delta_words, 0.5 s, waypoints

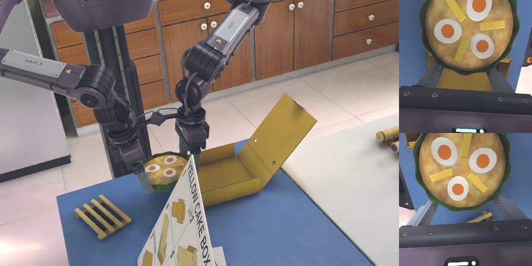R -206 686 925, 19 98 6, 31 0 -95, 102. L -94 684 961, -16 99 -5, -32 0 95, 77. Base. Camera 1534, -5 53 85, 100 9 0

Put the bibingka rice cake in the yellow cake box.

R right 138 down 14 away 55 tipright 1 close 1 L right 131 down 17 away 53 tipaway 0 close 1 B500500500
